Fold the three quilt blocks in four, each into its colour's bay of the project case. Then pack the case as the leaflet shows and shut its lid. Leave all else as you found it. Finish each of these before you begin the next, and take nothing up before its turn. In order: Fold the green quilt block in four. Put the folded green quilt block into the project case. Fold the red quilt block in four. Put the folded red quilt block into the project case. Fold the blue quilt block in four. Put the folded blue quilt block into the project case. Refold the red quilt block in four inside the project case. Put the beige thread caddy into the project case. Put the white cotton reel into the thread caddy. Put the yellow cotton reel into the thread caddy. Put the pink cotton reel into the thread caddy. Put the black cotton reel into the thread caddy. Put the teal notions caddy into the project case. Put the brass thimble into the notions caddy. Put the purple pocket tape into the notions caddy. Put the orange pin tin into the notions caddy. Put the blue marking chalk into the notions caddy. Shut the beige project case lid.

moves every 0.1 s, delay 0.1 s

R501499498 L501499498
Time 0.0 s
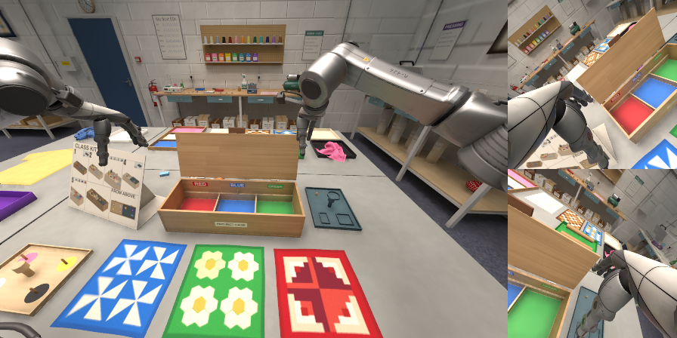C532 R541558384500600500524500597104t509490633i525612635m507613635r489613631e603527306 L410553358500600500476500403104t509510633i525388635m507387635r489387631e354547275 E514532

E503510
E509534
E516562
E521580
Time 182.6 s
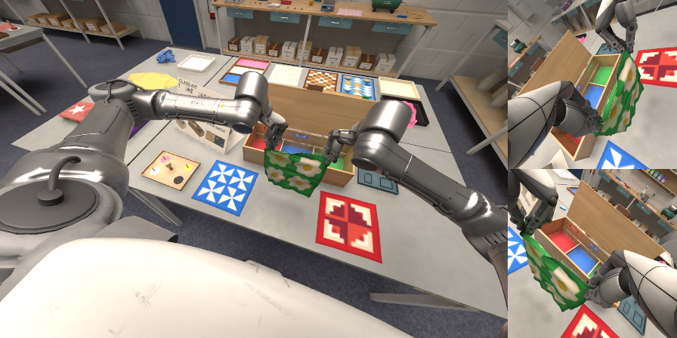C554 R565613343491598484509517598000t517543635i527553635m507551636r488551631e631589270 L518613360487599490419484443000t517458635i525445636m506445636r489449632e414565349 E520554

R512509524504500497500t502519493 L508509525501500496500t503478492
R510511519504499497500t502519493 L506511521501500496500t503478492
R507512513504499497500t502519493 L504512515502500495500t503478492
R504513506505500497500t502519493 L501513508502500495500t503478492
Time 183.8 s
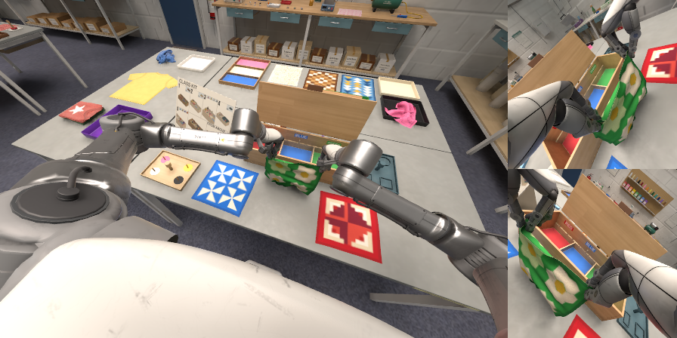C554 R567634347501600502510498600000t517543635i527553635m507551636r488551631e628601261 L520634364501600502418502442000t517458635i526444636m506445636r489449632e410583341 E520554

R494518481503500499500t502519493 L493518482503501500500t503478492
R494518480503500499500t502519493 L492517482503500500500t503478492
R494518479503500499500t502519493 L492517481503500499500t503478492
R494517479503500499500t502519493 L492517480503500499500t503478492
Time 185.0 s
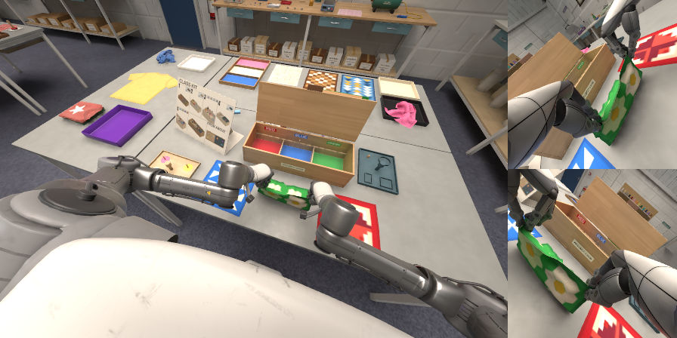C554 R559656324506599514509486599000t517543635i527553635m507551636r488551631e624617238 L511656341506599514419512443000t517458635i526444636m506445636r489449632e400605320 E520554

R494518481503500499500t502519493 L492518482503501500500t503478492
R494517480503500499500t502519493 L492518482503500500500t503478492
R494517480t502519493 L492518482t503478492
R494518480502500499500t502519493 L493518482503500500500t503478492
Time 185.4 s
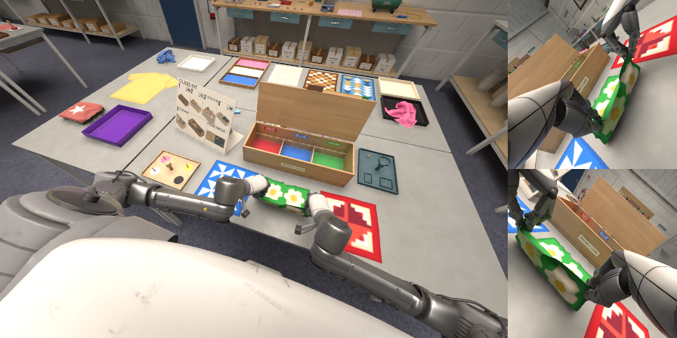C554 R556663317507598517509482598000t517543635i527553635m507551636r488551631e621622229 L509664334507598517419516444000t517458635i526444636m506445636r489449632e397611311 E520554

R494518480503500499500t502519493e496505481 L493518482503500499500t503478492
R495518480503500500500t502519493 L493518482503500499500t503478492
R494518481503499500500t502519493 L492518483t503478492e494507481
R494519481502499499500t502519493 L492518483503500500500t503478492e495507482
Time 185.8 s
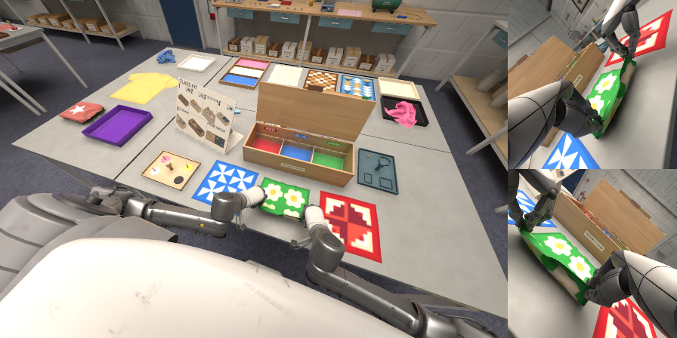C554 R554671309508597521509479597000t517543635i527553635m507551636r488551631e618625222 L506671326508597521419519445000t517458635i526444636m506445636r489449632e394616301 E520554

R495517482502500499500t502519493 L493517483t503478492
R496514485502500499500t502519493 L494514486502500500500t503478492
R497509488t502519493 L495509491t503478492
R499505493t502519493 L497504495501501500500t503478492
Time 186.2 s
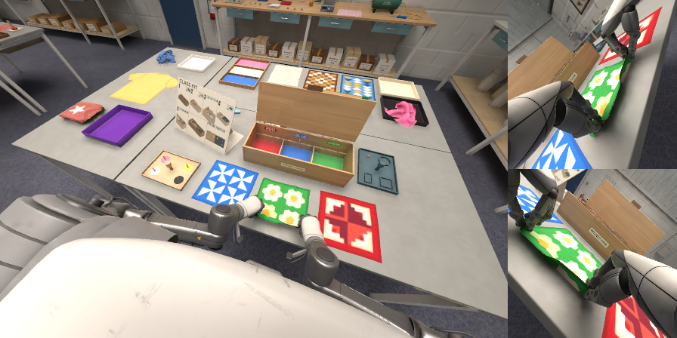C554 R551678304509597524508476597000t517543635i527553635m507551636r488551631e616627215 L504677320509597524419521445000t517458635i526444636m506445636r489449632e393619294 E520554

Rt502519493 Lt503478492
Rt502519493 Lt503478492
Rt502519493 Lt503478492
R500499498t502519493 Lt503478492
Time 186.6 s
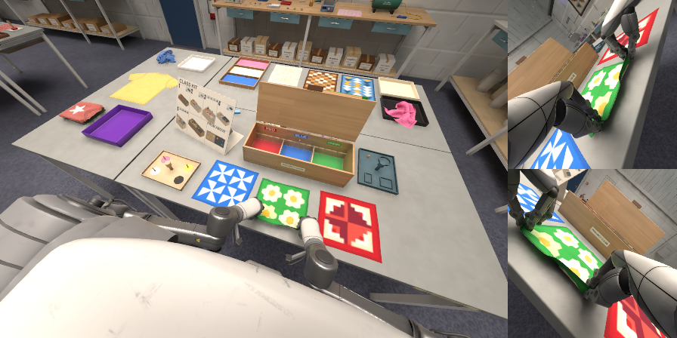C554 R551678303509597524508476597000t517543635i527553635m507551636r488551631e615627214 L504678319509597524419521446000t517458635i526444636m506445636r489449632e392620292 E520554

Rt502519493 Lt503478492
Rt502519493 Lt503478492
Rt502519493 Lt503478492
Rt501514495i496493497m500499498r500503501 Lt502484494i498509497m500503498r499497500
Rt500501498i499504500m500509500r500510501 Lt500497497i499498499m501494499r499488501
Rt498491499i499514500m500515500r500514500 Lt499508498i500487500m501487499r500485500
Rt498489499i499516500m500516500 Lt498510499i500486499m500488499
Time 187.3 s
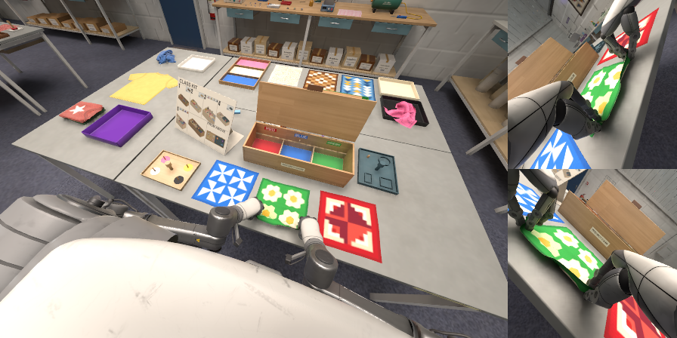C554 R551678303509597524508476597000t517541634i526555636m507556635r488558632e615627214 L503678320509597524419521446000t517458634i525444636m507440636r488441632e392620292 E520554

Ri499517500r500510500 L500500500t498511500i500486498r500491499
Ri500507499 Lt499505500i500494499
Ri500500499 Lt500501500r500497500
Li500501500
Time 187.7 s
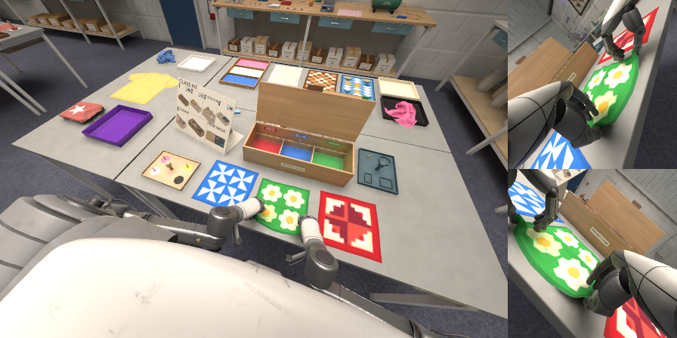C554 R551678303509597524508476597023t515531634i525571635m507570635r488570632e615627214 L503678320509597524419521446023t515469634i525429635m506430635r488430631e392620292 E520554

Ri500499500
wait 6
R499496493 L497496494
R498493487 L494493489500499500500
R499489488499501501500 L493489490498497500500
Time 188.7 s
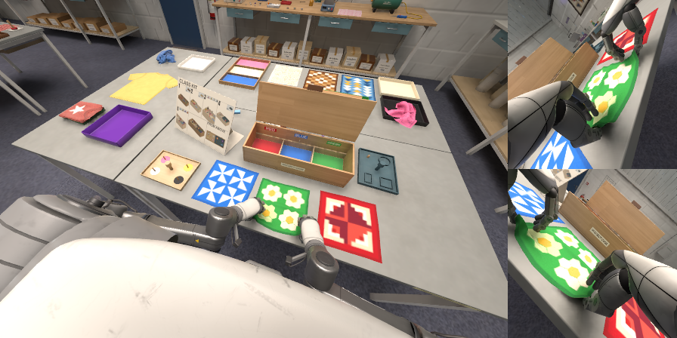C554 R551677301509597524508476597023t515531634i525570635m507570635r488570632e615627212 L502677318509597524419521446022t515468634i525430635m506430635r489429632e391619291 E520554

R500485493496503502500e503498502 L496485495495495501500
R502481501493504503500 L499481502493492502500
R504479507491505504500 L500479508491490502500
R506478509490505504500 L501478511489490502500
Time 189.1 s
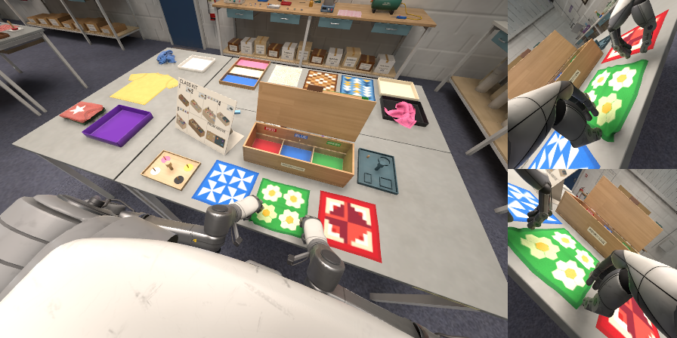C554 R552671299506598516513483598023t515531634i525570635m507570635r488570632e616626213 L501671318506598517424515437022t515468634i525430635m506430635r489430631e391619292 E520554

R506478509490505504500 L502478512489489503500e513498523
R507482511491505504500 L503482512491489503500
R507487512493504503500 L503487513493490502500
R507490513496504501500e502498519 L503491514496490501500
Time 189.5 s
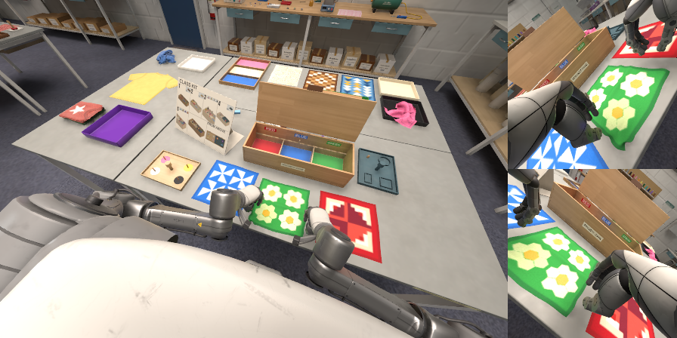C554 R554663303501600502521498598023t515531634i525570635m507570635r488570632e616626220 L501663322501600502435502424022t515468634i525430635m506430635r489430631e395618299 E520554

R507492514498504500500e501498517 L504492515499490501500
R508494515500504500500e500498515 L505494516500490501500
R508495517500504500500 L507494518501490500500
R509495520500504499500 L508495520501491500500
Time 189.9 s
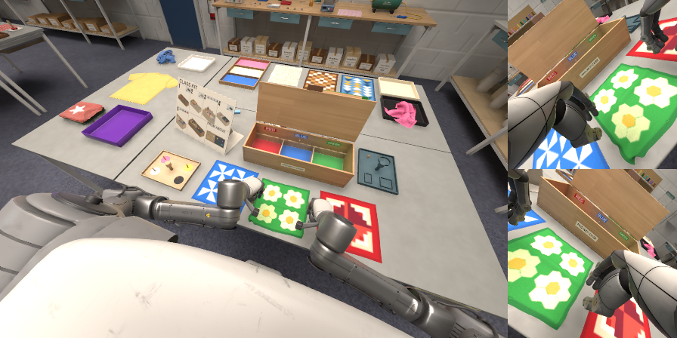C554 R557660310500600500527501596023t515531634i525570635m507570635r488570632e617625227 L503660329500600499447500415022t515468634i525430635m506430635r489430631e401620302 E520554

R510496521500504499500 L509496522500491500500
R509496523501504500500 L510497524500491500500
R509497523501504500500 L510497524501491500500e520503512
R508498520501503500500 L508498520501492501500e517501511
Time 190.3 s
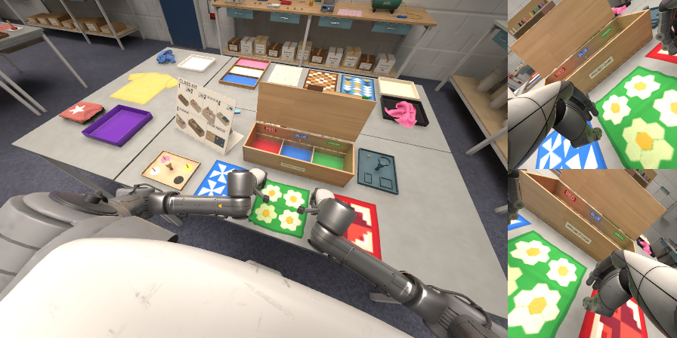C554 R561659319500600499532501595023t515531634i525570635m507570635r488570632e616625233 L507659339500600499459499409022t515468634i525430635m506430635r489430632e409623305 E520554

R506499515500502500500 L506499515501494500500
R503498508 L503499507501497500500
L501499501
L500498499
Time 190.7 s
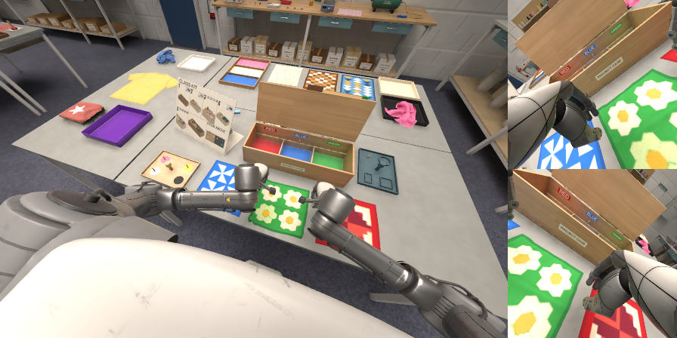C554 R563659325500600499535501594023t515531634i525570635m507570635r488570632e615624238 L509659345500600500465500406022t515468634i525430635m506430635r489430631e414624308 E520554

hold
R499500499t500497500i500503500m500503500r500503500 L500500499t499503500i500497500m500497500r500497500
R497503499501500500500t499494500i500507500m500507500r500507500 L500503497500499500500t499506500i500494500m500494500r500494500
R495506498t499491500i500510500m500510500r500509500 L499506493t498509500i500491500m500491500r500491500
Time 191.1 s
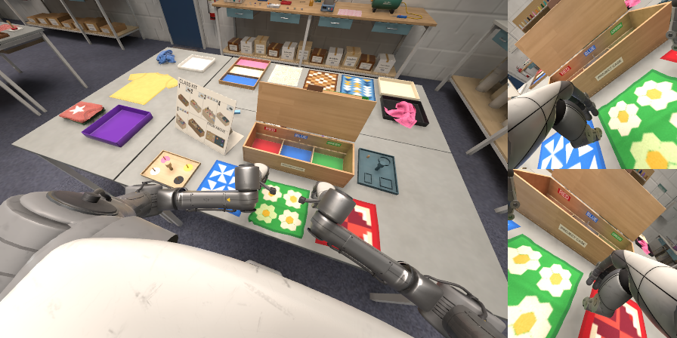C554 R563659325500600499535501594026t515529634i525571635m507571635r488572632e615624238 L510659345500600500466500406026t515470634i525428635m506428635r489428632e414624308 E520554

R492510496500499500500t498490500i500510500m500510500r500510500 L498509491t498510500i500490500m500490500r500490500
R491512496t499492500i500508500m500508500r500508500e497503500 L498512490501499500500t499509500i500491500m500491500r500491500
R491513497501499499500 L499513490
R492513497501499499500 L499513491500499500500
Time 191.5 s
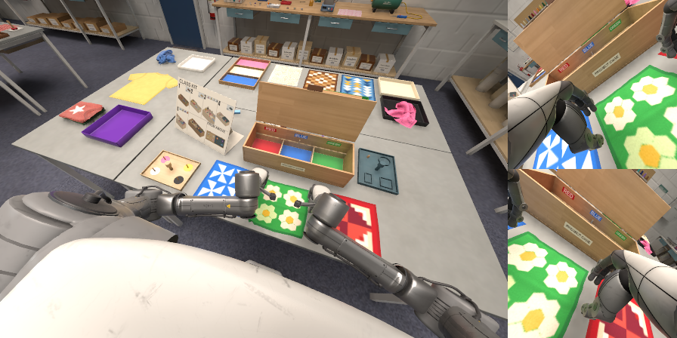C554 R560664324500600500534500594049t513519634i525583635m507583635r488584632e614626237 L509664341500600501467500406049t513481634i525417635m506416635r489416632e414625305 E520554

R493513497501498500500 L499513493500499499500
R493513497 L499514493501498499500
R495514497 L499514494e500503494
R496514498500499500500 L500514495500499500500e500502496
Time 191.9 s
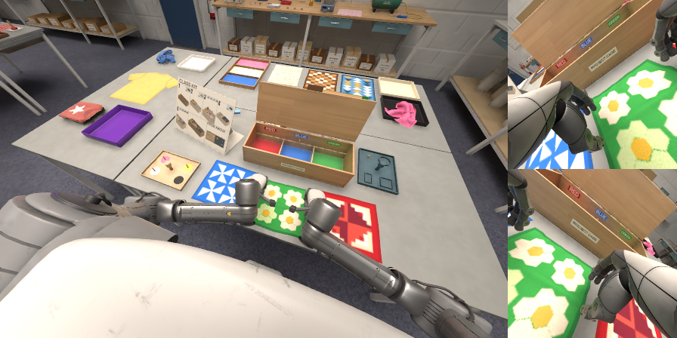C554 R557670323501600501532499595051t513518634i525584635m507584635r488585632e611627236 L509670339501600501469501405052t513483634i525415635m506415635r489415632e413628301 E520554

R498514499501498500500 L499514497500499500500e501503495
R498514499 L499515497501499500500e501503494
R499515498 L499514498
R499514498 L500514498
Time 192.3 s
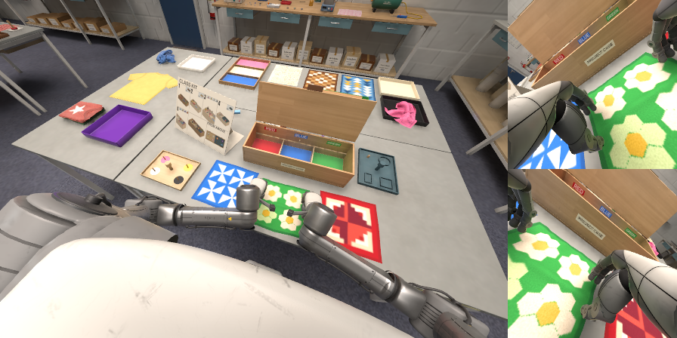C554 R556676323501600502530498595051t513518634i525584635m507584635r488585632e610629234 L509676338500600502470502405052t513483634i525415635m506415635r489415632e413629298 E520554

R500512499 L500511499
R500508499500500500500 L499508499
R500504499 L499504499
L500501499
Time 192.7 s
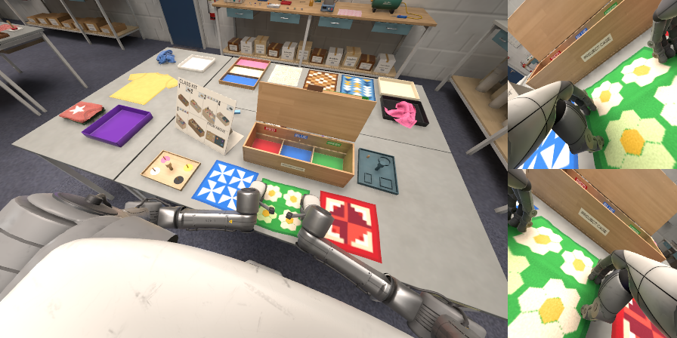C554 R556681323501600501530499595051t513518634i525584635m507584635r488585632e609630233 L509681338500600502470502405052t513483634i525415635m506415635r489415632e413630297 E520554

hold
Rt500499500
hold
Rt500502500i500499500m500499500r500498500 Lt500498500i500501500m500501500r500502500
Rt501504500i500495500m500495500r500495500 Lt501495500i500505500m500505500r500505500
Rt500508500m500498500
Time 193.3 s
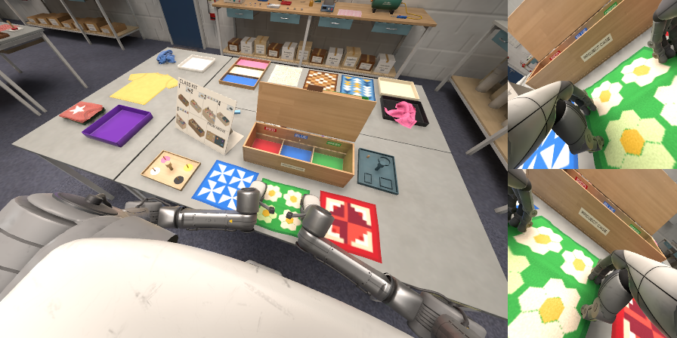C554 R556681323501600501530499595050t513518633i525584635m507584635r488584632e609630233 L509681338500600502470502405051t513483634i525416635m506416635r489416632e414630297 E520554

Rt502526495i499486498m500493499r500496500 Lt501491500i499504500m500501500r500504500
Rt504542486i498478494m499489497r500496500 Lt502473495i499512498m500506499r500504500
Rt503533488m499488497r500495500 Lt504459487i498521495m500511497r500504500
Rt496480506i501511503m500503502r500501500 Lt503469489m500511497r500505500
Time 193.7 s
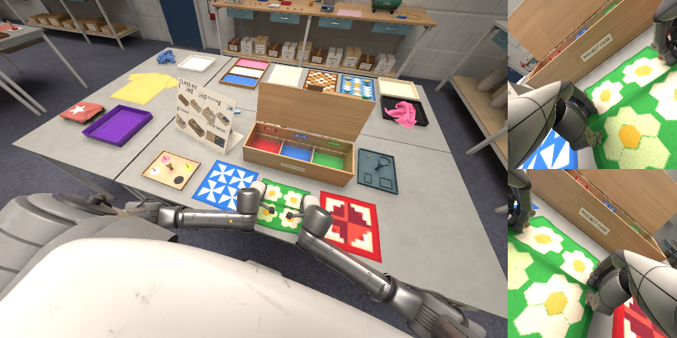C554 R556681323501600501530499595003t519550626i523564631m506573633r488578632e609630233 L509681338500600501470502405024t516465632i524427634m506422634r489422632e414630297 E520554

Rt494467509i502517504m501509503r500503500 Lt496519505i501491503m500497502r500499500
Rt494468507i502516503 Lt494532508i502483504m500491503r500496500
Rt497485501i501508501 Lt495529506
Rt499492500i500501500m500501500 Lt498512502i501490501
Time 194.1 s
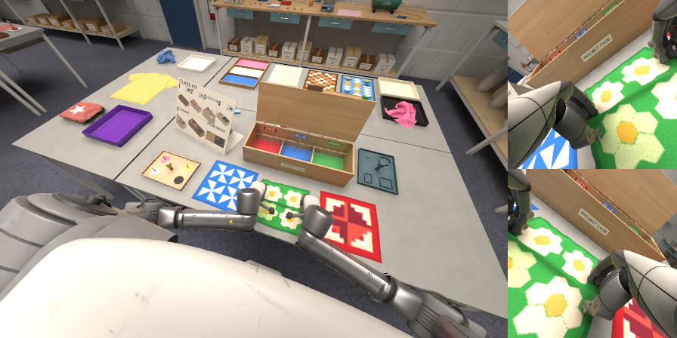C554 R556681323501600501530498595042t514522634i525581635m507580635r488580632e609630233 L509681338501600502470502405035t515473634i525423635m506422635r489421632e414630297 E520554

Ri499498500 Lt499506501i500496500
Li499500500
Li500503500
Rt499497501i500499500
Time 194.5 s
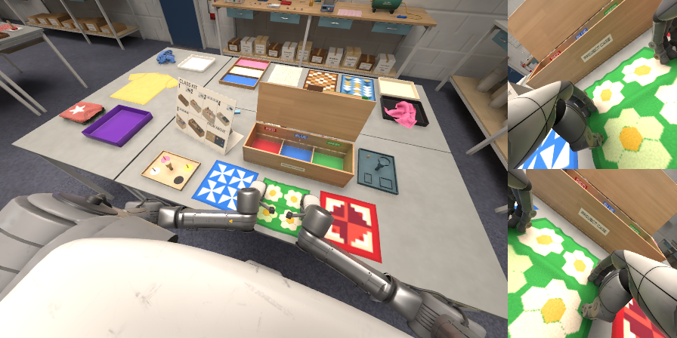C554 R556681323500600501530499595044t514520634i525580635m507580635r488580632e609630233 L509681338501600502470502404043t514478634i525418636m506420635r489420632e414630297 E520554

Rt500498501 Lt500500501m500502500r500502500
Lt501496500i500505500m500505500r500505500
Rt500499501 L499502499t501492498i499506499m500503499r500507500
Lt503473493i498516496m500507498r500506500
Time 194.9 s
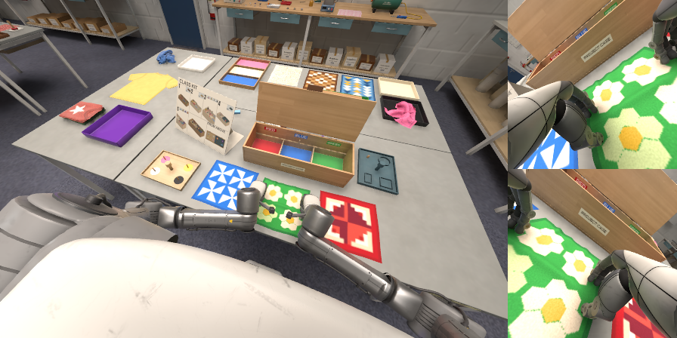C554 R556681323500600501530499595044t514520634i525580635m507580635r488580632e609630233 L509681338500600502470502404038t514477635i525423636m506424635r489423632e414630297 E520554

Lt504460485i498522493m500511496r500504500
Rt500499500 Lt502473490i499515495m500509497r500503500
Lt496521506i501488503m500496502r500497500
Lt495527507i501486504
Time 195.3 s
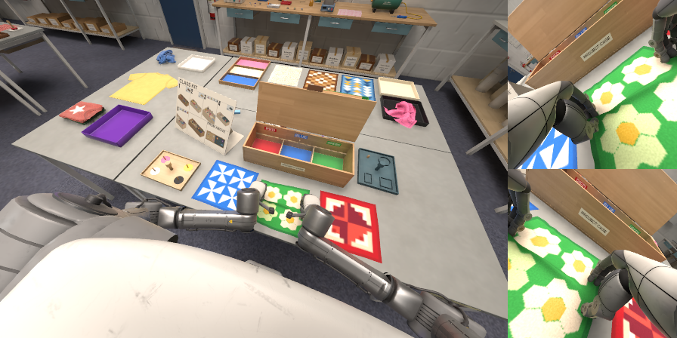C554 R556681323500600501530499595044t514520635i525580635m507580635r488580632e609630233 L509681338500600502470502404000t519451628i524437632m506433632r489429632e414630297 E520554

Lt495527507i501486504
Rt500500499 Lt498512502i501492502m500497501
Lt499507501i500497500
Rt500501500 Li500502499
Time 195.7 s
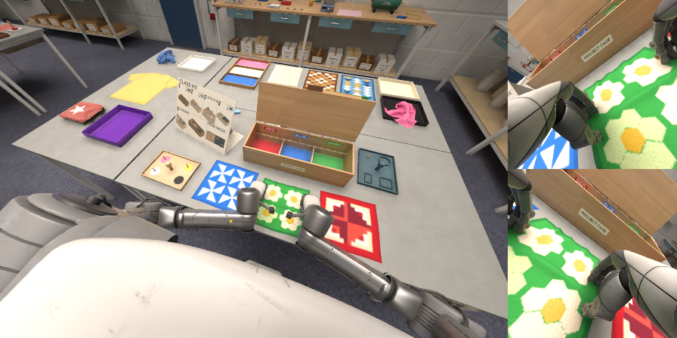C554 R556681323500600501530499595043t514520634i525580635m507580635r488580632e609630233 L509681338501600502470502404033t515473634i525422636m506425635r489425632e414630297 E520554

hold
Li500503500
hold
Rt500501500
Rt500502500
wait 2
